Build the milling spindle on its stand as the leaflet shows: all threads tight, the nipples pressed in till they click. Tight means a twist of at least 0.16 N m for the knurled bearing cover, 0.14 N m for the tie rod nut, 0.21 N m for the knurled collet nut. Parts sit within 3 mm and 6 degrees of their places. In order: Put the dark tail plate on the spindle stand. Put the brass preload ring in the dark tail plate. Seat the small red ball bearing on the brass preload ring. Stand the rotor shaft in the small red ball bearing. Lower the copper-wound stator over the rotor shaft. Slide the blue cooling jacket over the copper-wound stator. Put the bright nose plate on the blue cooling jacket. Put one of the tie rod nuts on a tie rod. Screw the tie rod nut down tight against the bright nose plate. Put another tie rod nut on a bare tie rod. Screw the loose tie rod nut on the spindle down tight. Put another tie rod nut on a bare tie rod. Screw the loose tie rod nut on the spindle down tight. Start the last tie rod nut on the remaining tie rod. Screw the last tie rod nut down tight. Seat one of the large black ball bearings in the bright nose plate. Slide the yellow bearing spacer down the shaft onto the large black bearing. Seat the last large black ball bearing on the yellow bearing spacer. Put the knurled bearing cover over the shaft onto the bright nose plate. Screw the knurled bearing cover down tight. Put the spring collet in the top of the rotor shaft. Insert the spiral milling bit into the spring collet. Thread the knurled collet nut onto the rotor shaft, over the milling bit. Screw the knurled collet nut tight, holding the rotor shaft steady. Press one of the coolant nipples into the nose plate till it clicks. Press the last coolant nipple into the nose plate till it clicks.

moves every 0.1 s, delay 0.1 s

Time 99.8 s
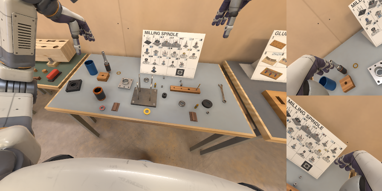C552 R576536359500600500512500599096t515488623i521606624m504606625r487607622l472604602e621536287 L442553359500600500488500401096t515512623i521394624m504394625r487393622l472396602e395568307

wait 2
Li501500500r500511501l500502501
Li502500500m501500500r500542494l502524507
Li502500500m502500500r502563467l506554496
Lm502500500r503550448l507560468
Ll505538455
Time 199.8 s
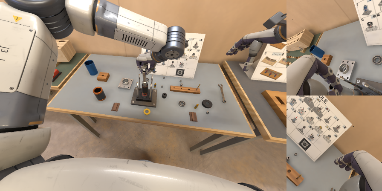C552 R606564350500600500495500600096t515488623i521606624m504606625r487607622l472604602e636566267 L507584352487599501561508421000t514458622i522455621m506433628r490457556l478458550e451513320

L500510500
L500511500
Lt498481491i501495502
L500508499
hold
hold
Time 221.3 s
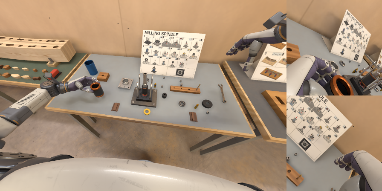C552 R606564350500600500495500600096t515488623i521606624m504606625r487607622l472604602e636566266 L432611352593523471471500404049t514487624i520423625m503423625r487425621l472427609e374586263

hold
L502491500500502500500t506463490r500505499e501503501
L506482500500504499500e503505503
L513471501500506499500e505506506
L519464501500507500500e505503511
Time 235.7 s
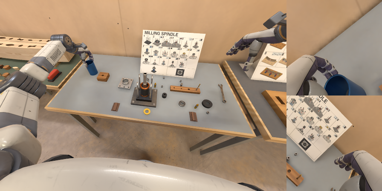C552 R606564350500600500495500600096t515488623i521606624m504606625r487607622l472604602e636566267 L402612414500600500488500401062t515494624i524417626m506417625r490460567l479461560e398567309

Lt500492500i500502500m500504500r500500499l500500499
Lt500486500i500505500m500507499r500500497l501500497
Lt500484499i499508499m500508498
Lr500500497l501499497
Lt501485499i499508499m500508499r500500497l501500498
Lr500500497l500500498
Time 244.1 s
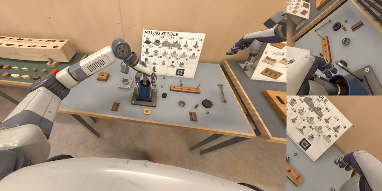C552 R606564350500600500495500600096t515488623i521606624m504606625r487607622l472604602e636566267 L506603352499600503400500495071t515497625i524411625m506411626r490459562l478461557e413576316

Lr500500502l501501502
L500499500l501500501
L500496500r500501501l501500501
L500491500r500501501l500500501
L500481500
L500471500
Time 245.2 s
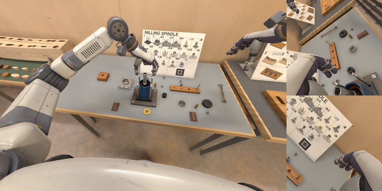C552 R606564350500600500495500600096t515488623i521606624m504606625r487607622l472604602e636566267 L506583352499600503400500495071t515496625i524411625m506411626r490460566l478461560e415567320

hold
hold
hold
L496496504t500497500i500501500m500501500
L490493509500501500500t500486500i499507500m500507499r500500499l500500498
L481493517t500497500i500502500m500502499r500500501l501500500
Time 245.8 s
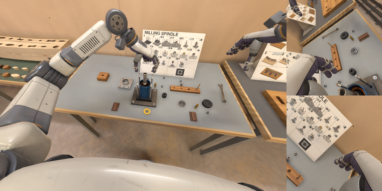C552 R606564350500600500495500600096t515488623i521606624m504606625r487607622l472604602e636566267 L506579352499600503400499495070t515496625i524411625m506411626r490460566l479461560e416565320

L472497524499501500500t500485499i499509500m500509499r500500498l501500499
L467506529499502500500t500504500i501500500m500500501r500500501l500500501e489498495
L465515531499502500500i500499500m500499501
L466524530499502500500l500500501
L468529528
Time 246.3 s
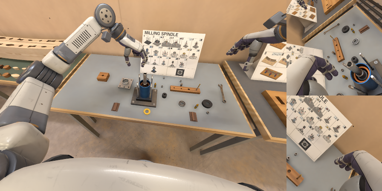C552 R606564350500600500495500600096t515488623i521606624m504606625r487607622l472604602e636566267 L492580365500600502400500498058t515489625i524416626m506416626r490460566l479461559e411564318

L471534525500502500500
L473538523500502500500
L478542519500502500500
L482544516
L487545512500502501500
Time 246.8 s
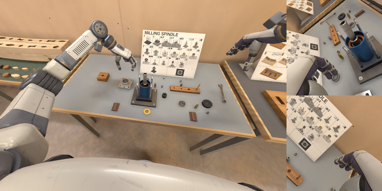C552 R606564350500600500495500600096t515488623i521606624m504606625r487607622l472604602e636566267 L477598377500600501400500501062t515492625i523415626m506415626r490460566l479461560e409571316

L491543508e503512498
L495534505500501500500
L497523502
L500511500500501500500
L500504500
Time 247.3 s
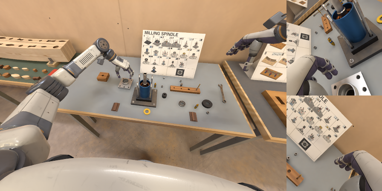C552 R606564350500600500495500600096t515488623i521606624m504606625r487607622l472604602e636566267 L472618381500600500400500503062t515492625i523415626m506415626r490460566l479461560e411577314

hold
hold
L500505500
L500512500
L500518499
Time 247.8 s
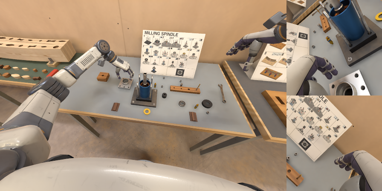C552 R606564350500600500495500600096t515488623i521606624m504606625r487607622l472604602e636566267 L472620381500600500400500504062t515492625i523415626m506415626r490460566l479461560e411578315

L500519500
L500514500
L500509500
L500504500
hold
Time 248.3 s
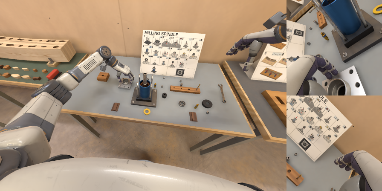C552 R606564350500600500495500600096t515488623i521606624m504606625r487607622l472604602e636566267 L472627381500600500400500504062t515492625i523415626m506415626r490460566l479461560e412581314

hold
Lt500495500i500505500m500505500
hold
Lm500505500
Lt500496500i500505500m500506500
Li500505500m500506500
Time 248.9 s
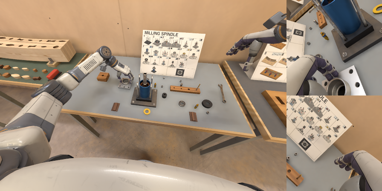C552 R606564350500600500495500600096t515488623i521606624m504606625r487607622l472604602e636566267 L472627381500600500400500504053t515487625i523420626m506420626r490460566l479461560e412581314

Lt500496500i500505500m500506500
Lt500501500i500505500m500506500
Li500505500m500501500
Lt500494499i500503499m500504498
Lt501478496i499507498m500509497r500500497l500500498
Lt502466492i499513497m500515495l501500497
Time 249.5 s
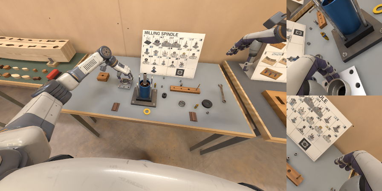C552 R606564350500600500495500600096t515488623i521606624m504606625r487607622l472604602e636566267 L472627381500600500400500504045t515486625i524427625m506426625r490460566l479461560e412581314

Lt503463489i498516496m500517494r500500497
Lt503463489i498518496m499519494r500500497l501499497
Lr500500497
Lr500500497l500500498
Lt502471493i498514497m500515495r500500497l500500498
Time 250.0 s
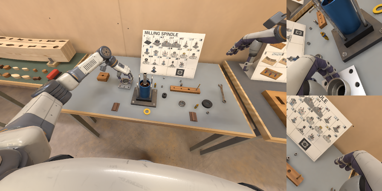C552 R606564350500600500495500600096t515488623i521606624m504606625r487607622l472604602e636566267 L472627381500600500400500504042t515483624i524427625m505427625r490460561l479460555e412582314

Lt502474494i499513497m501514496l500500498
Lr500499497l500499498
Ll500499498
hold
Lr499499499l500499499
hold
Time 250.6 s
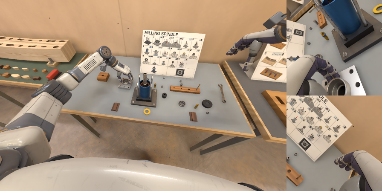C552 R606564350500600500495500600096t515488623i521606624m504606625r487607622l472604602e636566267 L472627381500600500400500504042t516484624i524427625m506427626r490459557l478459551e412581314

hold
L500496500r500498499
L500491500
L500480500t502472493i498514497m499515495
L500472500t502468491i497515496m499517494
L500471500t503465490i497517496m499518494
L500477499t503463489i498518495m500519493
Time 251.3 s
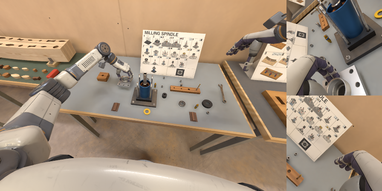C552 R606564350500600500495500600096t515488623i521606624m504606625r487607622l472604602e636566267 L472621381500600500400500504042t516484624i524427625m506427626r490457556l478458551e412579314

L500487499
hold
hold
hold
L501494500500497500500
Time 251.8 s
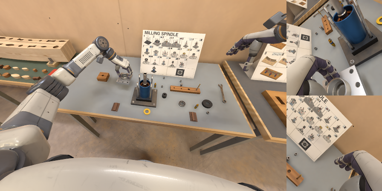C552 R606564350500600500495500600096t515488623i521606624m504606625r487607622l472604602e636566267 L472615381500600500400500504042t516484625i525427625m507427626r490457556l478458551e411577315

L501489499500493500500
L501481498500488500500e487492496
L502475498500485500500
L503471497501482500500
L505470495501481500500
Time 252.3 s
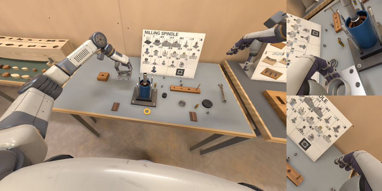C552 R606564350500600500495500600096t515488623i521606624m504606625r487607622l472604602e636566267 L473606381500600500401500486042t516484625i525427625m507427626r490457556l478458551e407574313

L507470494500481499500
L508471493500481499500
L510472492500480500500
L511473490500480500500
L513474488500481500500
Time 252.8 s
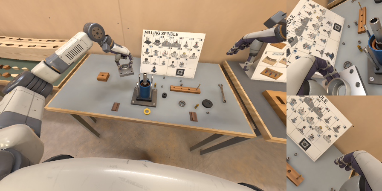C552 R606564350500600500495500600096t515488623i521606624m504606625r487607622l472604602e636566267 L477592377500600501412500452042t516484625i525427625m507427626r490457556l478458551e402569311

L513475488500481500500
L515476487500481500500
L516477487500480500500
L518478486500480500500
L518480485500481500500e513486510
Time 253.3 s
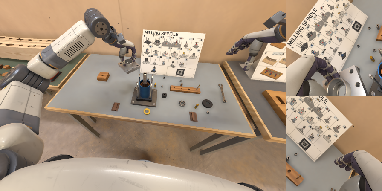C552 R606564350500600500495500600096t515488623i521606624m504606625r487607622l472604602e636566267 L485580371500600501435501424042t516484625i525427625m507427626r490457556l478458551e402563313

L519481483500481500500e515483511
L520483483500480500500
L521485482500480501500
L521487482500481501500
L522490482500481500500
